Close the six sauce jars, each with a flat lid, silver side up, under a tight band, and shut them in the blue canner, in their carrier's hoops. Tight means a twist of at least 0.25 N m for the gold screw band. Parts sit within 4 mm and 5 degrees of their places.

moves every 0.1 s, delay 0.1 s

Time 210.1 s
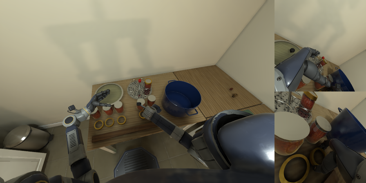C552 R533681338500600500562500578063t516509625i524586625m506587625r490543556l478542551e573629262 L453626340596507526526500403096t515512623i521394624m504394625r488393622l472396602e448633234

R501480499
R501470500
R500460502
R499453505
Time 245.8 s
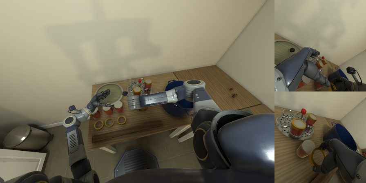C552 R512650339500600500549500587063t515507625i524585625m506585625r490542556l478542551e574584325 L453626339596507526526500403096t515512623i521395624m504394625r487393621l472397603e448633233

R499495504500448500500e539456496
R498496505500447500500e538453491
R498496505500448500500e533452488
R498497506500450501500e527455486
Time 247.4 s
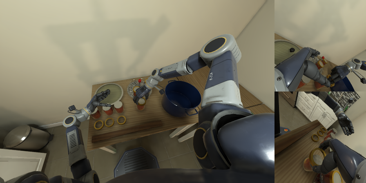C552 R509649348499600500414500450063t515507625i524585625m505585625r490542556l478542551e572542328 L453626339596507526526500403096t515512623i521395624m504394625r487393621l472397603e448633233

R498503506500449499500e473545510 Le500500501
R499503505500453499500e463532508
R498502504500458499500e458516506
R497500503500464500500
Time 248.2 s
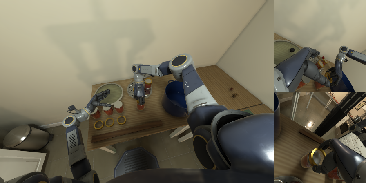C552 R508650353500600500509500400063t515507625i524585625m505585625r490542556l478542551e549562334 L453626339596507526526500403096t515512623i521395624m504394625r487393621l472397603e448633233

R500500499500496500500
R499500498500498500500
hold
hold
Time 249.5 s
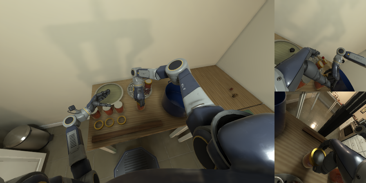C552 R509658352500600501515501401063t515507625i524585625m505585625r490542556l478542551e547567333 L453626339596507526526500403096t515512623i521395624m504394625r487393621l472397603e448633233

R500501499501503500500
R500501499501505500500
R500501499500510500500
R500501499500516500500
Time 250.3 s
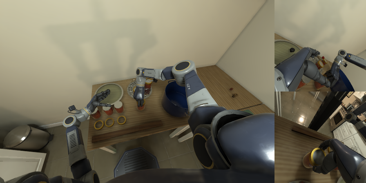C552 R508658352501600501477501403063t515507625i524585625m505585625r490542556l478542551e556569333 L453626339596507526526500403096t515512623i521395624m504394625r487393621l472397603e448633233

R500501499501556500500
R500501500501557500500
R500501500501557500500
R500501500501557500500e527474489
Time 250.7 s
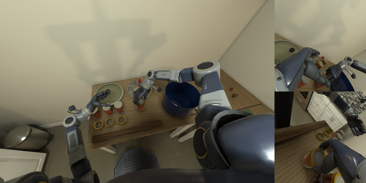C552 R508659353502600500413502450063t515507625i524585625m506585625r490542556l478542551e577566328 L453626339596507526526500403096t515512623i521395624m504394625r487393621l472397603e448633233

R500501499501555500500
R499501498500551500500
R500500499500538500500
R501500500501522500500
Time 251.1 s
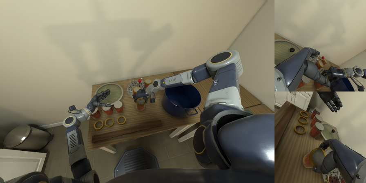C552 R507659352501600499407501536063t515507625i524585625m505585625r490542556l478542551e578548327 L453626339596507526526500403096t515512623i521395624m504394625r487393621l472397603e448633233

R501500500501512499500
R501500500500510500500e488493503
R502500500500510500500e496499501
R502500499500510499500e497500501
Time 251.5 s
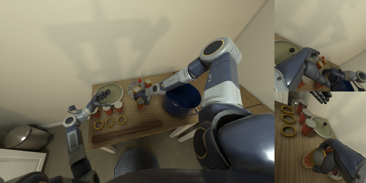C552 R508659353500600499415501552063t515507625i524585625m505585625r490542556l478542551e574544328 L453626339596507526526500403096t515512623i521395624m504394625r487393621l472397603e448633233

R502500499500510499500
R501500499500509499500
R501500499500509499500
R501500499500510500500e493500502
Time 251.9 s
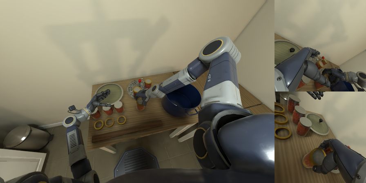C552 R508659353501600499423501564063t515507625i524585625m505585625r490542556l478542551e572544329 L453626339596507526526500403096t515512623i521395624m504394625r487393621l472397603e448633233

R500500499500510500500i497479497m501483496r500501500e494501502
R500500500500518500500e497506502
R500500501500536500500e505524502
R501500499499549500500e500534504
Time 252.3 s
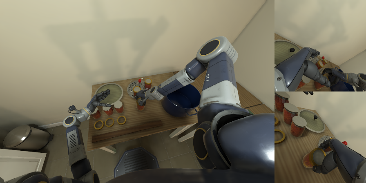C552 R508659353500600500444500583063t515507625i524585625m506585625r490543556l478542551e572548329 L453626339596507526526500403096t515512623i521395624m504394625r487393621l472397603e448633233

R501500497499554499500e490540506
R500501498500556499500
R500501498500556499500
R500501498500556500500
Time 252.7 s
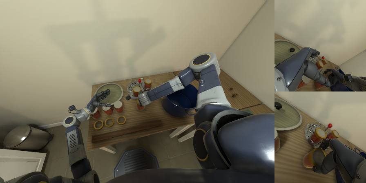C552 R508659353499600499513501599063t515507625i524585625m506585625r490543556l478542551e569561331 L453626339596507526526500403096t515512623i521395624m504394625r487393621l472397603e448633233

R500500499500556500500e471532500
R500500499500554500500e470525499
R500501498500549500500e473516499
R500500498500537500500
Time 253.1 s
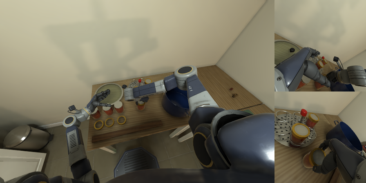C552 R509659353499600500582501557063t515507625i524585625m506585625r490543556l478542551e556575331 L453626339596507526526500403096t515512623i521395624m504394625r487393621l472397603e448633233

R500497499500519500500
R500494500
R500490500e501494501
R500489500e501491502
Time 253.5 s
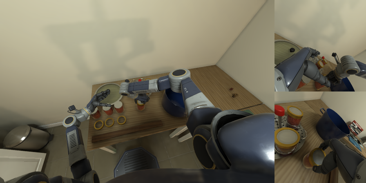C552 R509658352499600500597501525063t515507625i524585625m506585625r490543556l478542551e552578331 L453626339596507526526500403096t515512623i521395624m504394625r487393621l472397603e448633233

R500492499
R500495499
R500495500
hold
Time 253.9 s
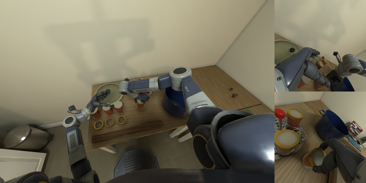C552 R509655353499600500597501525063t515507625i524585625m506585625r490543556l478542551e552576332 L453626339596507526526500403096t515512623i521395624m504394625r487393621l472397603e448633233

R501497499500500501500
hold
hold
hold
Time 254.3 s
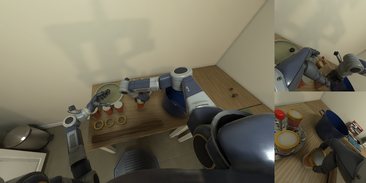C552 R509655353498600500597501525063t515507625i524585625m506585625r490543556l478542551e553575332 L453626339596507526526500403096t515512623i521395624m504394625r487393621l472397603e448633233

R500499499500487500500
R500499499500474500500
R500497499500465500500e513484502
R500497499500461500500
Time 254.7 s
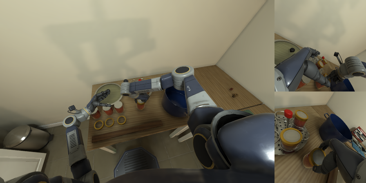C552 R509655353498600500590502544063t515507625i524585625m506585625r490543556l478542551e555574332 L453626339596507526526500403096t515512623i521395624m504394625r487393621l472397603e448633233

R501498499501463500500e517483500
R500499498501470500500
R500498498500483500500
hold
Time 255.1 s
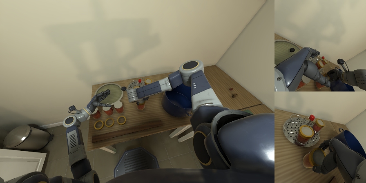C552 R508656353499600499554501584063t515507625i524585625m506585625r490543556l478542551e562567332 L453627339596507526526500403096t515512623i521395624m504394625r487393621l472397603e448633233

hold
hold
hold
R500498499e504509498
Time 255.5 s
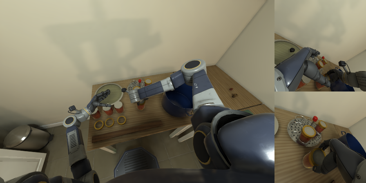C552 R509655353499600499550501586063t515507625i524585625m506585625r490543556l478542551e563567332 L453627339596507526526500403096t515512623i521395624m504394625r487393621l472397603e448633233

Re511524494
Re517536489
Re518543484
Re513544481
